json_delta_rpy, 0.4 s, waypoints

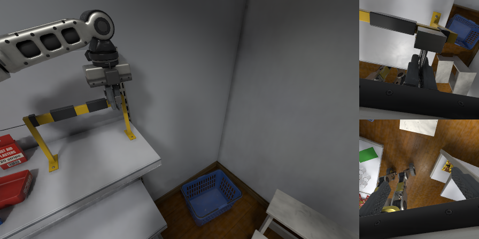R 389 -384 245, 0 0 -100, 0 -100 0, 110. L 459 360 164, 1 2 -100, 83 -56 0, 4. Base. Head 20 32. Camera 124 30 377, 80 29 -53, 34 -94 0

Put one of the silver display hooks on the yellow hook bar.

{"right": {"position": {"x": 0.2, "y": 0.1, "z": 0.2}}, "left": {"position": {"x": 3.0, "y": 3.8, "z": -8.4}, "rotation": {"roll": 0.1, "pitch": -0.1, "yaw": 0.0}, "grip": 0.00}, "head": {"pan": 0.0, "tilt": -0.1}}
